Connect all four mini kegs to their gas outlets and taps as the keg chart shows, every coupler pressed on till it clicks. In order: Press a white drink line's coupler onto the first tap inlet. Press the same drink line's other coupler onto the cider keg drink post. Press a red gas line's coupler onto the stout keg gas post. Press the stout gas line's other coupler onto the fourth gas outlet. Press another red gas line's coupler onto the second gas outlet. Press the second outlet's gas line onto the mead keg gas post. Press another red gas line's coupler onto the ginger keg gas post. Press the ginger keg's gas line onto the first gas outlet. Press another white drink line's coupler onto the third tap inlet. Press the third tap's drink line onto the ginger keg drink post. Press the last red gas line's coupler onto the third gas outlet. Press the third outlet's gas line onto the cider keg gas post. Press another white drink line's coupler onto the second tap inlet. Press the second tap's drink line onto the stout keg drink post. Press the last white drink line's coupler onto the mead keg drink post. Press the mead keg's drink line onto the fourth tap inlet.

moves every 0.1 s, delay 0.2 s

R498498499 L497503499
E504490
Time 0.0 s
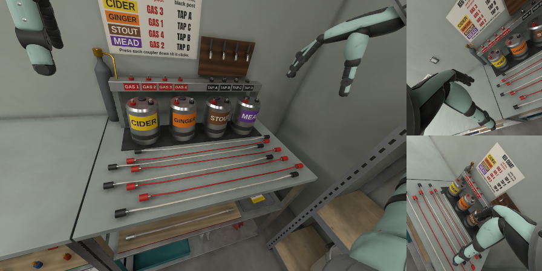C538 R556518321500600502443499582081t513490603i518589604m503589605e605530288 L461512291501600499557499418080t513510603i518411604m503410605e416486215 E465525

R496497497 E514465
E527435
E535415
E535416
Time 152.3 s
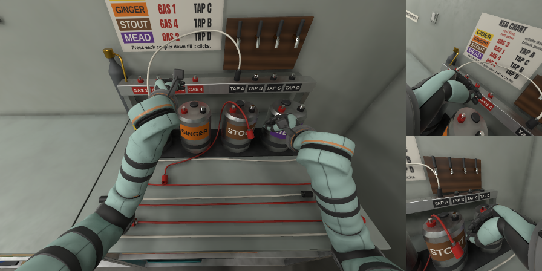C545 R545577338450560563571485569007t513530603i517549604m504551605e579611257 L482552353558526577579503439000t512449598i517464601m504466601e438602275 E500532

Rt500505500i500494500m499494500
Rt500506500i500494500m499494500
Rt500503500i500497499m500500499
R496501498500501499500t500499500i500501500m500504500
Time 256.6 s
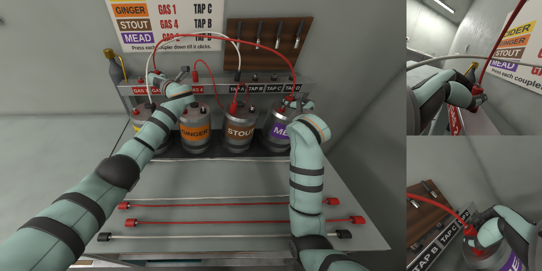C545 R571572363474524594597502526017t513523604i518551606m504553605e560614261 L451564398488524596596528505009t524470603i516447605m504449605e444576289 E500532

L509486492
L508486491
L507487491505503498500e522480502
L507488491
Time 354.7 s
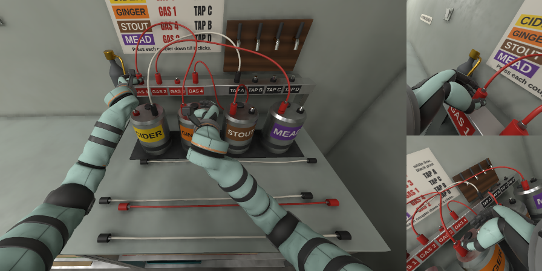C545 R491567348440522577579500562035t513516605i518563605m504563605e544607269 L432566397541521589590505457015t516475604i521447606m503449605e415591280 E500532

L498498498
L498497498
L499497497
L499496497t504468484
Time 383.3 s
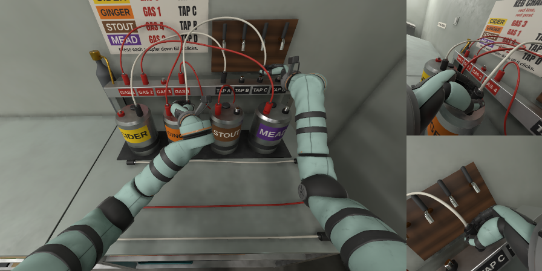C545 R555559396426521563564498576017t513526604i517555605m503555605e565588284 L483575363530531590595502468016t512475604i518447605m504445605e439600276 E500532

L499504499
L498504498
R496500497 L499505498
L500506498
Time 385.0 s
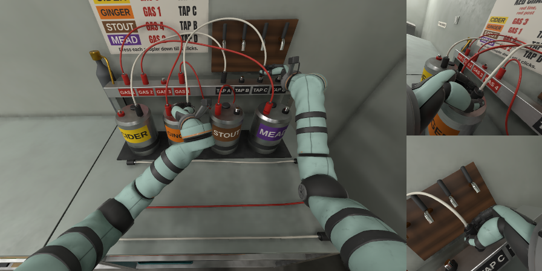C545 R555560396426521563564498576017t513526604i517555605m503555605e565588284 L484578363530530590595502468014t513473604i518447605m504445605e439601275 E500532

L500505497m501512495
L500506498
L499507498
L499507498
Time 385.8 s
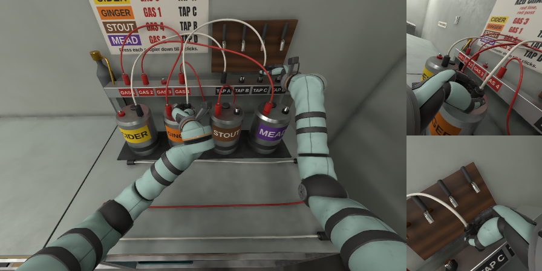C545 R555560397426521563564498576017t513526604i517555605m503555605e565588284 L483580363530530591595502468014t515473604i521447605m504445605e438602275 E500532

L501509499
Rt502513497i500489497 L501510499t500472487m500510497
R497501498 L499501499500500500500
L500500499499500500500
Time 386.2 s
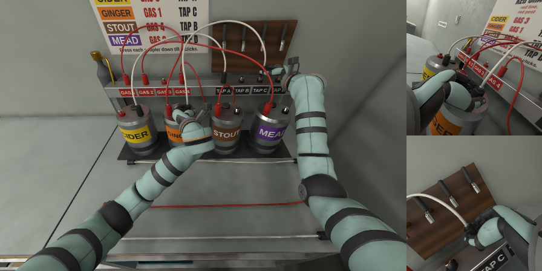C545 R555560397426521563564498577017t513526604i517555605m503555605e565588285 L484580364530529591595502468014t517472604i521447605m504445605e438603275 E500532

L500502499
hold
hold
R496500497
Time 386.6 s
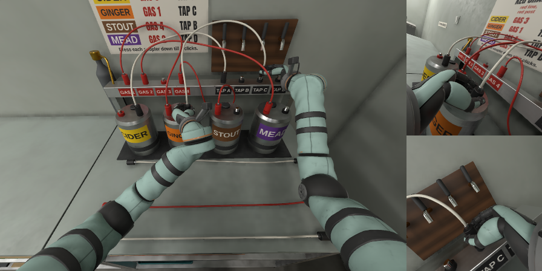C545 R555560397426521563564498576017t513525605i518554605m503555605e565588284 L483580363530530591595502468014t516472604i521447605m504444605e439603274 E500532

L500502499
L501502499
L501501499
L500500499
L500500499500501499500t502473487m500512495
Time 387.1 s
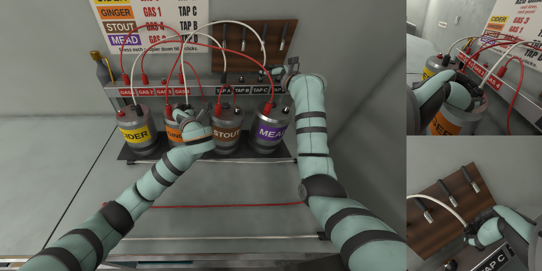C545 R555560397426521563564498576017t513525605i518554605m503555605e565588284 L484580363530530591595502468014t516472604i521447605m504444605e439602274 E500532

L500499498
hold
L500498499
L500497498
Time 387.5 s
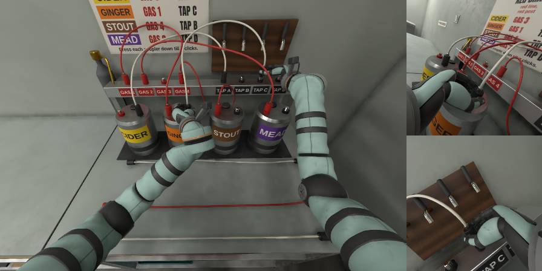C545 R555560396426521563564498576017t513525605i518554605m503555605e565588284 L484579363530530590595501468013t515472604i521447605m504444605e439602274 E500532

L500496498500500500500
L500495498
Lt505473487
hold
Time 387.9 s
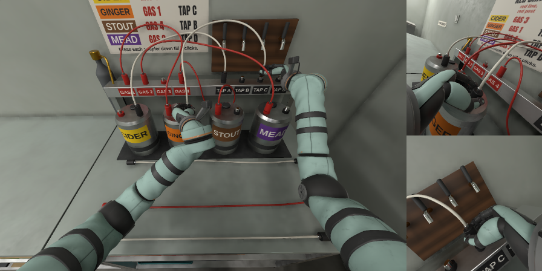C545 R555560396426521563564498576017t513525605i518554605m503555605e565588283 L484579363530531590595501468013t513472604i520448605m504444605e439602274 E500532

hold
Lt508473487i496517493
hold
L499498497
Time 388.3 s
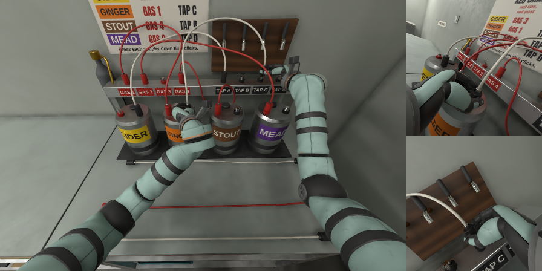C545 R555560396426521563564498576017t513525605i518554605m503555605e565588283 L484578363530530590595501468012t513471604i519448605m504444605e439602274 E500532

hold
hold
hold
hold
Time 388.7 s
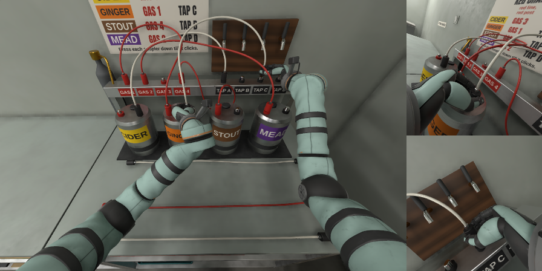C545 R555560396426521563564498576017t513525605i518554605m503555605e565588283 L484578363530530590595502468011t515470603i516448605m504445605e439602274 E500532

hold
hold
Li501519492
hold
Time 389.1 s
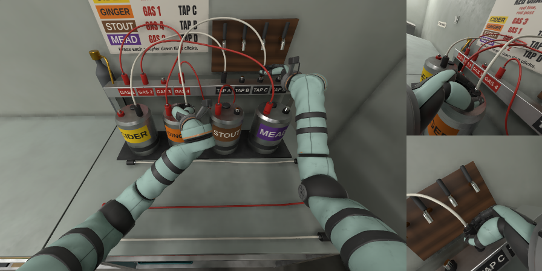C545 R555560396426521563564498576017t513525605i518554605m503555605e565588283 L484578363530530590595502468010t515470603i516448605m504445605e439602274 E500532

hold
L499501496
L499503496
L500504496
L500506495
L499507496t504476488m500511495
L499508496
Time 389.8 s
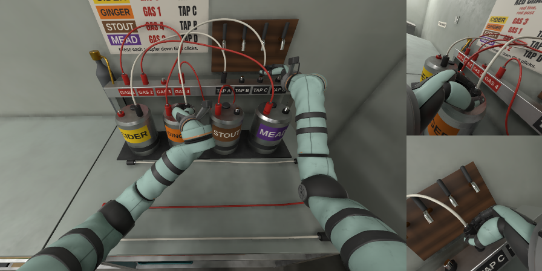C545 R555560396426521563564498576017t513525605i518554605m503555605e565588283 L484579363530530591595502468010t518469603i517447605m504445605e439602274 E500532

L499509496t501477489
L499510496t498477488m500510496
hold
hold
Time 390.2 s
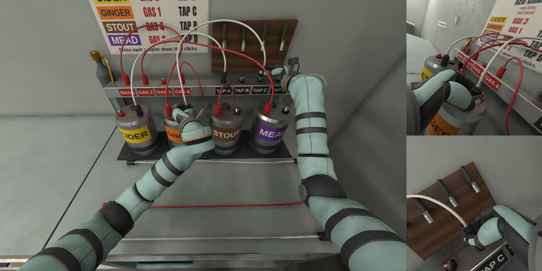C545 R555560397426521563564498576017t513525605i518554605m503555605e565588284 L484580364530529591595502468010t520469603i517447605m504445605e439603274 E500532

hold
hold
hold
L499507496t498479490i500518493m500509496
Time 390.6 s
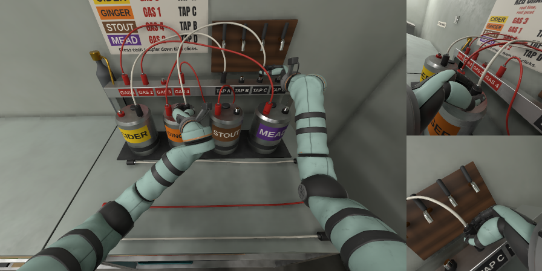C545 R555560397426521563564498576017t513525605i518554605m503555605e565588284 L484580364530529591595502468009t520468603i517447605m504445605e438603274 E500532

L499506495t498490497i500508498m500504499
Lt500501500i499500500m500499500
Li499499500
Lt499501500m500499500
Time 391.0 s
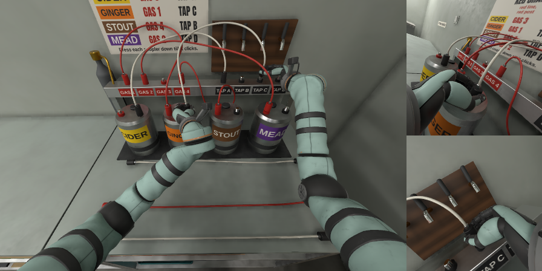C545 R555560397426521563564498576017t513525605i518554605m503555605e565588284 L484580363530530591595502468012t521469603i518445606m504444606e439603274 E500532

L498503497t498501499i499499499m500499499
Lt499503499i499498499m500497499
Lt495511500i500494499m500493499
Lt492513502i500493500
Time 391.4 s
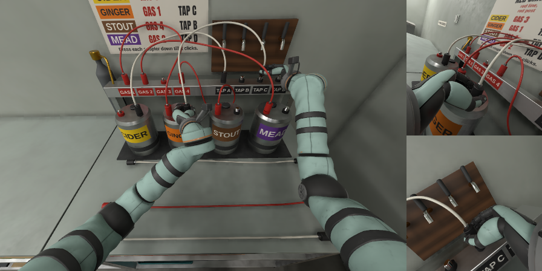C545 R555560396426521563564498576017t513525605i518554605m503555605e565588284 L484581363530530590595502468017t521472603i517442605m504441605e439603273 E500532

Rt502515495m501497499 Lt493510501i501496500m500498500
Lt496504501i501500500m500502500
L499500497
L497498494
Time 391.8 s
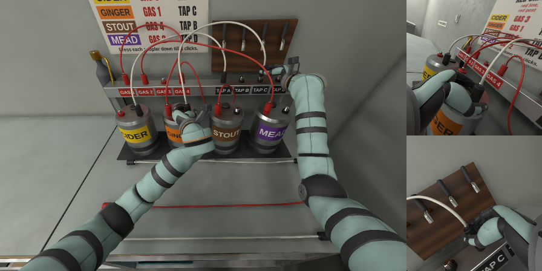C545 R555560396426521563564498576017t513525605i518554605m504555605e565588284 L484581363530530590595502468034t513484604i518437605m504437605e439603273 E500532

L496495489
L495492484e506494504
L494490480
L493488476
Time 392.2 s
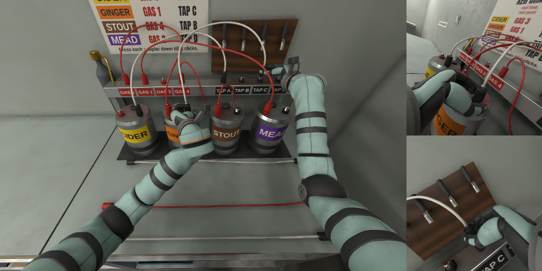C545 R555560396426521563564498576017t513525605i518554605m504555605e565588284 L482579359530530590595501468033t513484604i518438605m504439605e438605272 E500532

L494488475
L494489478
L494491483e508496505
L495494488
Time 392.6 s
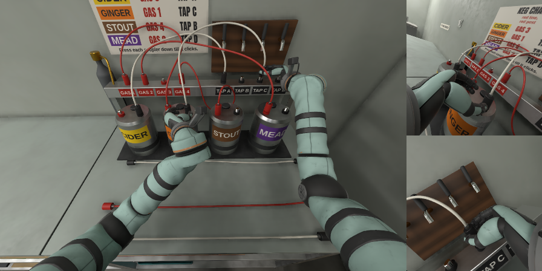C545 R555560397425521563564498577017t513525605i518554605m504555605e565588284 L480573349531530590595501467033t513484604i518438605m504439605e439608268 E500532

L496497493
hold
hold
hold
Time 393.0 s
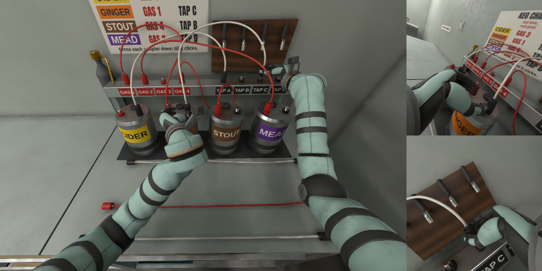C545 R555560396426521563564498576017t513525605i518554605m504555605e565588284 L478571346530530590595502468033t513484604i518438605m504439605e439609267 E500532

R496500497
R495502497
R495504497
R495504497
R496504497
R496504497
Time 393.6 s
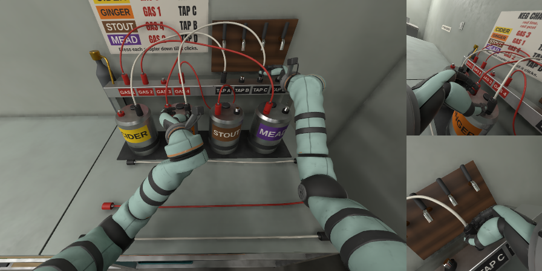C545 R555561397426521563564498576017t513525605i518554605m504555605e565588284 L478571346530530590595501468033t513484604i518438605m504439605e439609267 E500532

R495503497
R495503496
R496504496
R496505496
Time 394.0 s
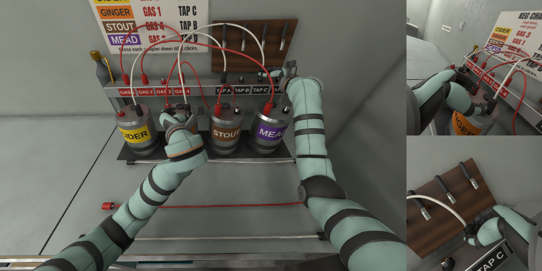C545 R555563397426521563564498576017t514525605i518554606m504555605e565589283 L478571346530530590595501468033t513484604i518438605m504439605e439609268 E500532

R496500497 L498500498
R496498497
hold
hold
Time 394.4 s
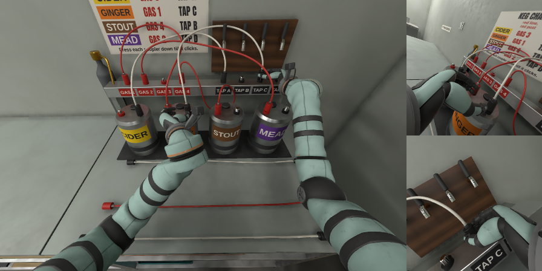C545 R555563397426521563564498576017t514526604i518555606m504555605e565589283 L478571346530530590595502468033t513484604i518438605m504439605e439609268 E500532

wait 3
Rt502523491i499483493m500494498
R496500496t504532485i499477489m500490497
R497501495t504533484i499477489
R497502495
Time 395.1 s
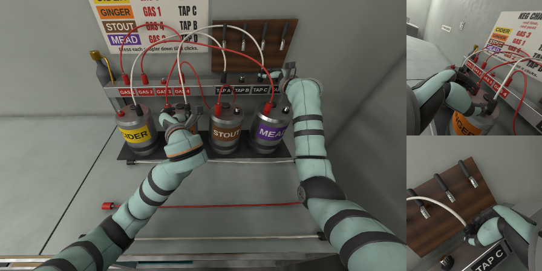C545 R555563397426521563564498576016t514526604i517554605m504555605e565589283 L478571346530530590595501468033t513484604i518438605m504439605e439609267 E500532

R496503496
R496505496i500476489m500490496
R496506496 L499501499
R495506496
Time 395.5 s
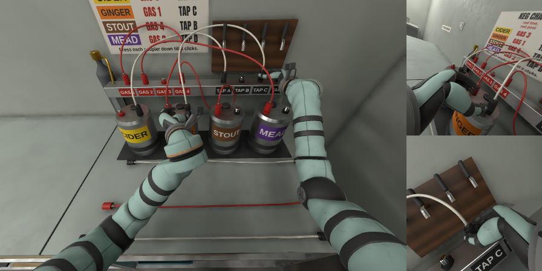C545 R555564397426520564564497576016t515527604i517555605m505555606e565589283 L478571346530530590595501468033t513484604i518438605m504439605e439609268 E500532

R495507496
R496508497
R496509497t501531485m499489496
R496508496
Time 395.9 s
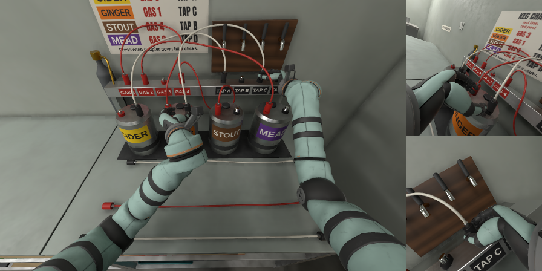C545 R555565397426520564564497576016t516527604i518555605m505555606e565590283 L478571346530530590595501468033t513484604i518438605m504439605e439609268 E500532

R496508496
R497510496
R497511496
R496501498500499500500t501531483i498477490m500488494 L499501499
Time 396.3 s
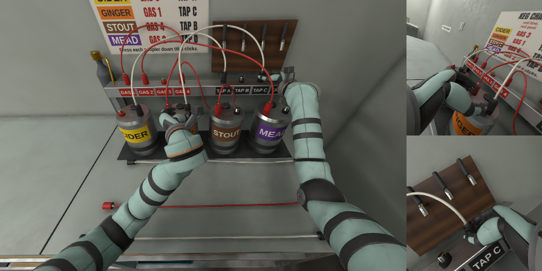C545 R555566397425520564564497576015t517528604i519555605m504556606e565591283 L478571346530530590595501468033t513484604i518438605m504439605e439609268 E500532

R497501498499499500500
hold
R496501496499500499500
Ri494479491m499490496
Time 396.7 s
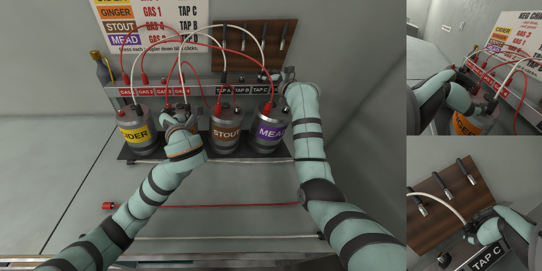C545 R555566397425520563564497577016t517526604i523554605m505554605e565590283 L478571346530530590595502468033t513484604i518438605m504439605e439609268 E500532

hold
hold
R496500496499499499500
R496500496
R496499496
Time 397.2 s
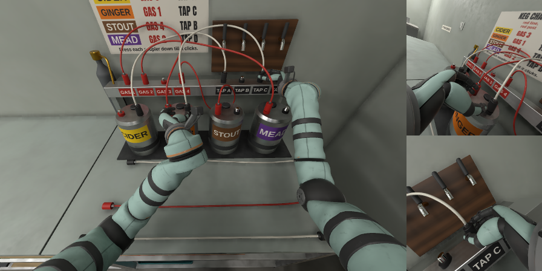C545 R555565397426520564565497576016t516527604i521554605m504555605e565590283 L478571346530530590595501468033t513484604i518438605m504439605e439609268 E500532

R496498495t503532484
R496497495
hold
R496497496t504533483
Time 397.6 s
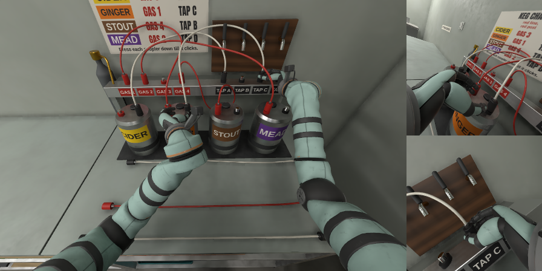C545 R555565397426521563564498576016t515527604i521554605m503555605e565590282 L478571346530530590595501468033t513484604i518438605m504439605e439609267 E500532

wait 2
Rt504531485
R496499496t502516495i497489497m500495499
Rt501500500i500501500m500501500
R495500496t500499500
R495500496t500499500i501502500m500502500
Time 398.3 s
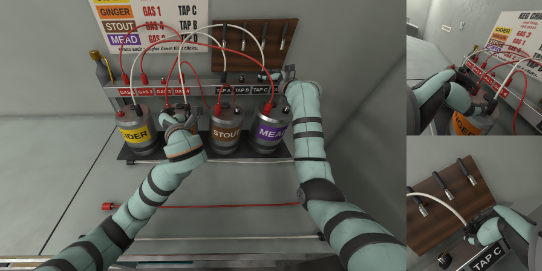C545 R555565397426521563564497576018t515525605i520555605m503556606e565590282 L478571345530530590595502468033t513484604i518438605m504439605e439609267 E500532

Rt500499500i501501500m500502500
Rt501497500i501503500m500503500
Rt500492500i499507500m500506500
Rt499493500i498506500m500504500
Rt498495500i497502500
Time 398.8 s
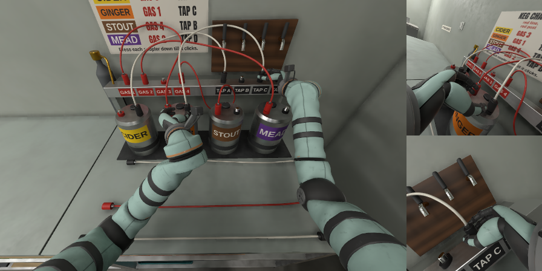C545 R555565397426521563564497576026t515521605i522560606m503560606e565590283 L478571346530530590595501468033t513484604i518438605m504439605e439609267 E500532

hold
Ri498499500
R496500497
hold
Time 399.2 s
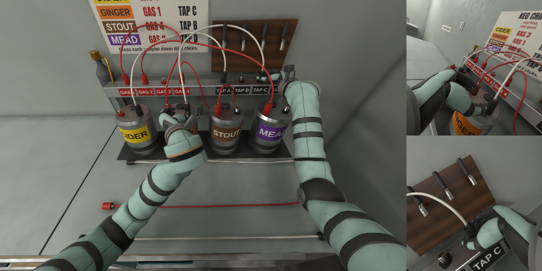C545 R555565397426521563564497576033t513517605i518562606m503562606e565590282 L478571346530530590595502468033t513484604i518438605m504439605e439609267 E500532

hold
hold
R499497493 L496500498
R504495489 L494499497500501499500
R509493484 L491498496499502499500
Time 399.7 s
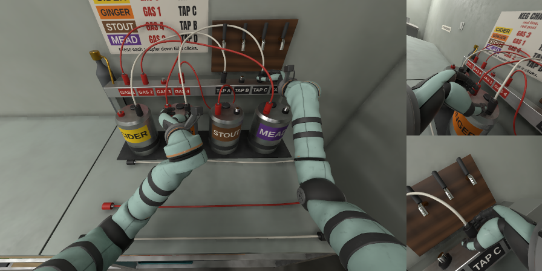C545 R555565397426521563564497576034t513516605i518562606m503562606e565590282 L478571346530530590595502468033t513484604i518438605m504439605e439609267 E500532

R514490480 L489497496499502499500
R519489478500500500500 L488497496499502499500
R523490476 L486498496499502499500
R522491475 L485498496498502499500
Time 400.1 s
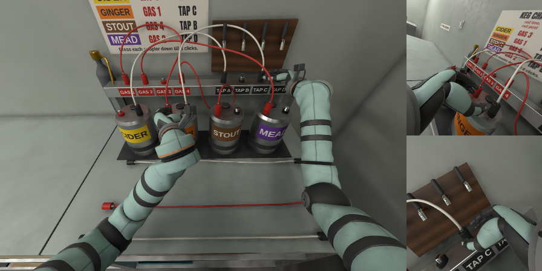C545 R562562391426521564565497576034t513516605i518562606m503562606e570593279 L474570345533531589594500465033t513484604i518438605m504439605e436610266 E500532

R520491475 L486498496498503499500e495494507
R517494473500501500500 L485498495499503498500
R512497470500503500500 L485499494499502498500
R510499469500504500500 L485498494499502499500
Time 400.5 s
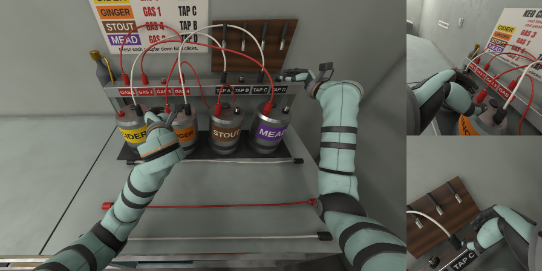C545 R572558380426521564565498576034t513516605i518562606m503562606e577596274 L468569343537532587592498462033t513484604i518438605m504439605e432611265 E500532

R510501468500506500500 L486497494499503499500
R510504466499507499500 L487498495498503498500
R508506465499507499500 L486498495498502498500e497494507
R507507468500506500500 L488498495499502499500
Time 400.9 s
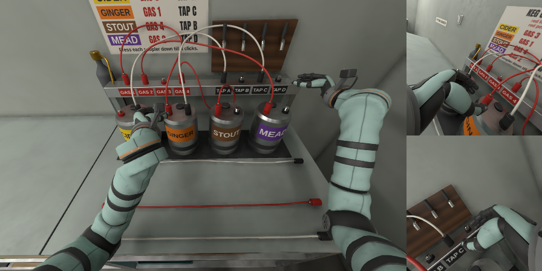C545 R579558367432521571572498569034t513516605i518562606m503562606e580604266 L463568341541533585591495458033t513484604i518438605m504439605e429612263 E500532

R505506472500505500500 L489499496499502499500
R503505480500504500500 L492500497
R501503487500502500500 L494500498
R499501493
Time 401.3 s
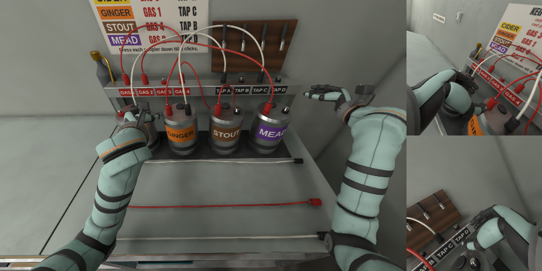C545 R583561355440521577578497562034t513516605i518562606m503562606e580611258 L458567340544534583589493455033t513484604i518438605m504439605e426612263 E500532

hold
hold
hold
hold
hold
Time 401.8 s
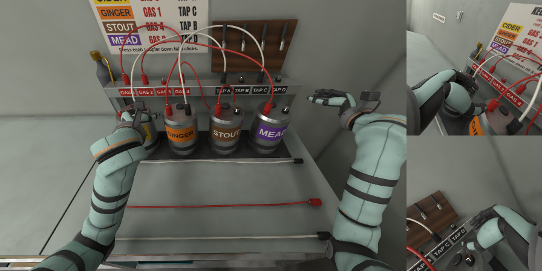C545 R584562353440521577579498561034t513516605i518562606m503562606e580611257 L458567340544534583589493455033t513484604i518438605m504439605e426612263 E500532

R497498498
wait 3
B497503500
B487511500
B476520499
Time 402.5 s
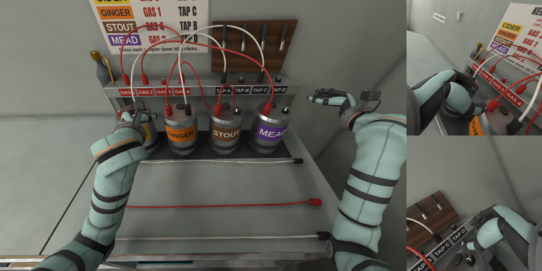C545 R583562352440521577579498561034t513516605i518562606m503562606e579611256 L457567340544534583589493455033t513484604i518438605m504439605e425612262 E500532

R493494493 B469526499
B468527499
B472522501
B484511501
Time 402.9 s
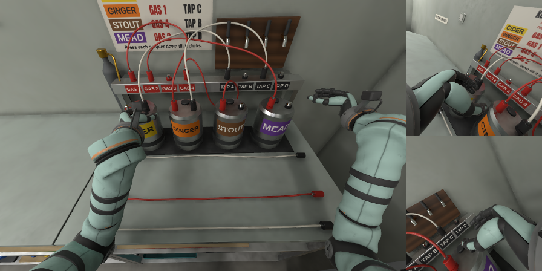C545 R582561353440520578579497561034t513516605i518562606m503562606e576612258 L456566340544534583589493455033t513484604i518438605m504439605e421613263 E500532

hold
R496510514
hold
hold
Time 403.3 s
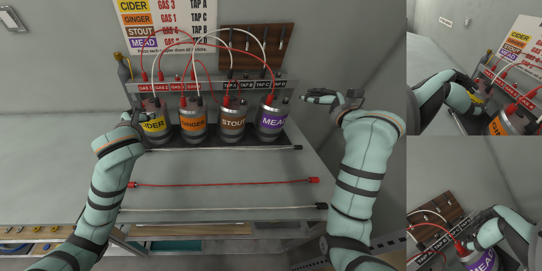C544 R579563358440521577579497561034t513516605i518562606m503562606e574612265 L454569346544534583589493455033t513484604i518438605m504439605e418613268 E500532

hold
hold
hold
hold
